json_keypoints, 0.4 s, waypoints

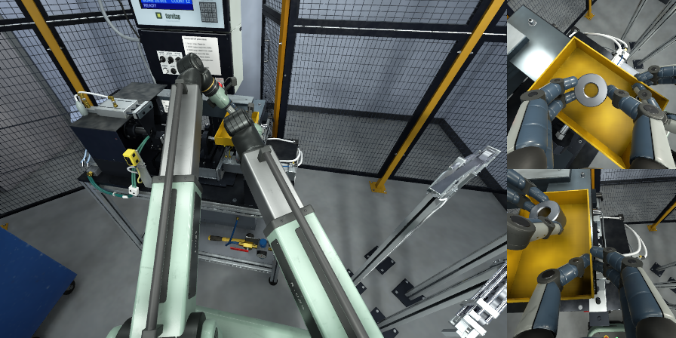R 664 136 266, 75 0 -66, 0 -100 0, 0, tips 0 -8 144, 12 6 146, -12 6 146. L 729 203 293, 33 -46 -82, -82 -57 -2, 39, tips 0 29 145, 12 -28 147, -12 -28 146. Camera 41 16 718, 70 13 -70, 18 -98 0
{"right": {"points": [573.8, 135.8, 344.8, 664.0, 146.3, 265.7, 664.1, 126.3, 265.7], "thumb": [0.0, -7.7, 144.4], "index": [11.5, 5.9, 146.0], "middle": [-11.5, 6.0, 146.0]}, "left": {"points": [688.4, 258.7, 391.6, 704.2, 186.3, 292.7, 753.0, 219.9, 293.6], "thumb": [0.0, 28.8, 144.9], "index": [11.5, -27.6, 146.5], "middle": [-11.5, -27.7, 146.5]}}

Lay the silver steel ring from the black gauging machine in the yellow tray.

{"right": {"points": [573.3, 135.8, 345.2, 663.6, 146.3, 266.2, 663.7, 126.3, 266.1], "thumb": [0.0, 20.0, 126.0], "index": [11.5, -17.5, 132.6], "middle": [-11.5, -17.5, 132.5]}, "left": {"points": [692.7, 252.0, 364.2, 714.5, 183.3, 265.6, 751.5, 208.7, 266.3], "thumb": [0.0, -3.9, 131.0], "index": [11.5, -0.7, 136.6], "middle": [-11.5, -0.8, 137.5]}}
